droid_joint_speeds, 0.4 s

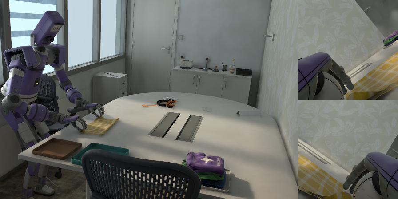R joints 42 45 -66 98 -65 -46 114, 513 -151 30, 69 10 -72, 71 10 70, 21, tips 15 29 124, 21 64 125, 4 65 125, -13 65 122. L joints 19 36 -36 102 -74 -29 105, 489 165 30, 69 -10 -72, -71 10 -70, 21, tips 15 -29 124, 21 -64 126, 4 -65 125, -13 -65 122. Torso joints 437. Base. Camera 1470 -1907 782, -26 93 -26, 96 29 6

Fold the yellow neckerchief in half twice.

[-0.02, 0.04, 0.00, 0.08, 0.05, -0.02, -0.07, 0.78, 0.000, 0.000, 0.000, 0.000, 0.000, 0.000, 0.000, 0.000, 0.000, 0.000, 0.000, 0.000, -0.02, 0.04, 0.00, 0.08, 0.13, -0.02, -0.11, 0.78, 0.000, 0.000, 0.000, 0.000, 0.000, 0.000, 0.000, 0.000, 0.000, 0.000, 0.000, 0.000, 0.000, 0.000, 0.000, 0.000]
